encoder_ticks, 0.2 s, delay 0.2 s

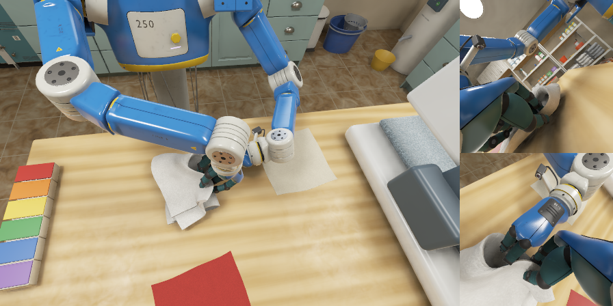R joints 86 13 -69 59 84 -90 -28, 574 63 954, 0 -59 -81, 0 81 -59, 5, tips 17 25 124, 21 44 123, 4 45 124. L joints 26 37 -23 95 114 -65 -69, 513 54 934, 0 -64 -77, 0 77 -64, 4, tips 19 -31 125, 22 -51 126, 4 -49 125. Torso joints 605. Base. Camera 818 16 1532, -49 18 -85, 24 97 7
3023,2198,1258,2723,3004,1029,1726,5,17,25,124,21,44,123,4,45,124,2345,2469,1789,3126,3342,1306,1262,4,19,-31,125,22,-51,126,4,-49,125,605,0,0,2048

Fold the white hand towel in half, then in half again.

3021,2203,1258,2731,3003,1029,1728,0,16,31,122,20,40,122,4,44,123,2347,2467,1787,3126,3340,1307,1263,0,16,-42,122,21,-42,122,4,-47,123,605,0,0,2048
